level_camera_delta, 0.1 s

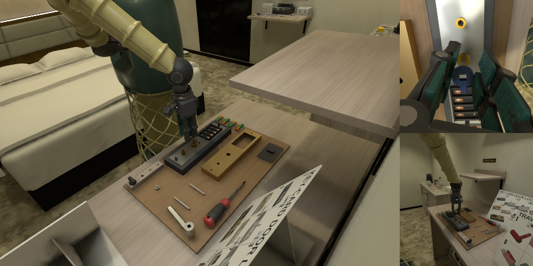R -88 501 666, 0 100 0, -49 0 87, 27. Base. Camera 620, -6 61 79, 100 9 0

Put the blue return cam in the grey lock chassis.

R502502500500500500490 B500500500
